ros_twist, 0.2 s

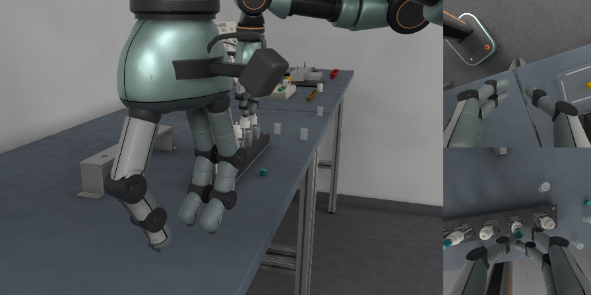R 367 -350 959, 2 -7 -100, -36 -93 6, 0, tips 0 -9 145, 12 13 147, -12 1 143. L 421 333 1013, 0 0 -100, 60 80 0, 26, tips 0 22 146, 12 -21 146, -12 -21 147. Base. Camera 374 656 1164, 5 -96 -28, -100 -5 0

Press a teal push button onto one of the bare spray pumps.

right_twist: {linear: {x: -0.001, y: -0.001, z: -0.019}, angular: {x: 0.00, y: 0.00, z: 0.00}}
right_gripper: {position: 0.000}
right_thumb: {thumb_x: 0.000, thumb_y: -0.038, thumb_z: 0.016}
right_index: {index_x: 0.000, index_y: 0.051, index_z: 0.022}
right_middle: {middle_x: 0.000, middle_y: 0.004, middle_z: 0.005}
left_twist: {linear: {x: 0.000, y: 0.000, z: 0.000}, angular: {x: 0.00, y: 0.00, z: 0.00}}
left_gripper: {position: 0.026}
left_thumb: {thumb_x: 0.000, thumb_y: 0.000, thumb_z: 0.000}
left_index: {index_x: 0.000, index_y: 0.000, index_z: 0.000}
left_middle: {middle_x: 0.000, middle_y: 0.000, middle_z: 0.000}
cmd_vel: {linear: {x: 0.000, y: 0.000}, angular: {z: 0.00}}
